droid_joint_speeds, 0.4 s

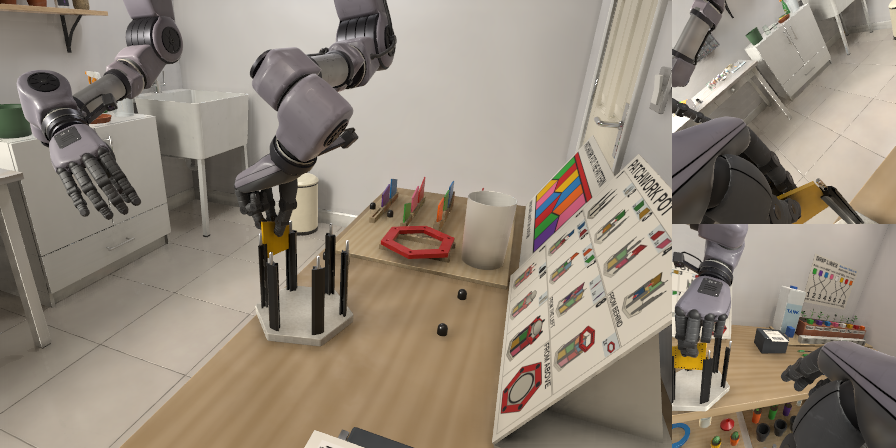R joints -7 -5 76 -124 63 111, 350 12 183, -16 43 -89, 63 73 24, 96, tips 15 -12 123, 26 105 124, 5 106 125, -16 106 122, -40 102 103. L joints -10 10 98 47 -99 -101, 269 234 145, -5 -1 -100, 27 96 -3, 0, tips 15 -38 124, 21 -52 126, 5 -53 125, -12 -43 56, -28 -40 51. Torso joints 732. Base. Camera 827 572 426, -85 -35 -39, -39 92 2

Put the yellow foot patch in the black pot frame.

[0.00, 0.00, 0.00, 0.00, 0.00, 0.00, 0.00, 0.000, 0.000, 0.000, 0.000, 0.000, 0.000, 0.000, 0.000, 0.000, 0.000, 0.000, 0.000, 0.000, 0.000, 0.000, 0.03, -0.01, -0.11, -0.02, 0.05, -0.07, 1.00, 0.000, 0.000, 0.000, 0.000, 0.000, 0.000, 0.000, 0.000, 0.000, 0.000, 0.000, 0.000, 0.000, 0.000, 0.000, 0.000, 0.000, 0.000, 0.000]
